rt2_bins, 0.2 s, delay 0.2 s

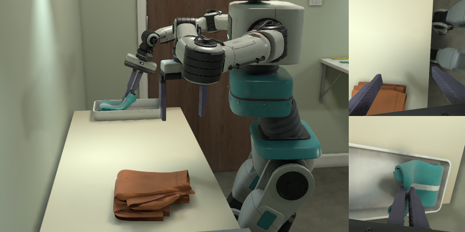R 542 -375 850, 36 7 -93, 91 18 37, 8. L 287 181 942, 3 -8 -100, -93 -36 0, 109. Base. Camera 230 1459 1344, 6 -95 -30, -100 -6 0

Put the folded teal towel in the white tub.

0 117 126 120 128 128 128 246 128 128 128 128 128 128 37 128 128 128
